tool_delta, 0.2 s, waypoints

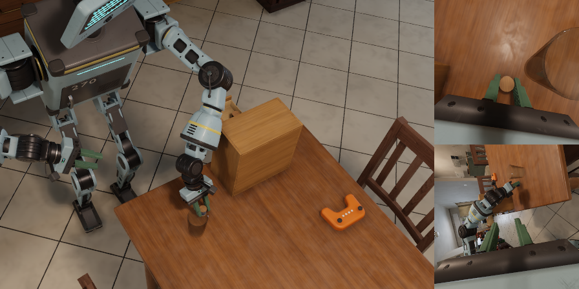R -268 1392 984, 88 44 16, -39 88 -26, 35. L 88 1641 969, 28 92 -27, -79 6 -61, 27. Camera 1665, 7 79 61, 100 -8 0

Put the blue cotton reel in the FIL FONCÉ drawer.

R500500500 L500500500500500500498
